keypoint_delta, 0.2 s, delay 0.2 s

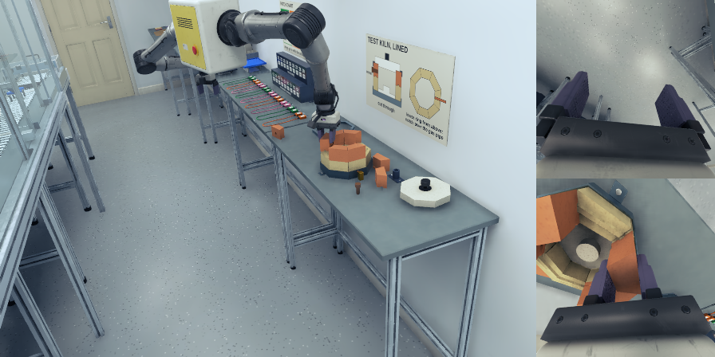R 149 668 1500, 0 100 0, -90 0 44, 32. L -418 684 2353, 0 100 0, 89 0 -46, 94. Base. Camera 1636, -6 48 88, 99 12 0

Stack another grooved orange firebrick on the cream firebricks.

R501508501491500504508500496 L500500500 B500500500
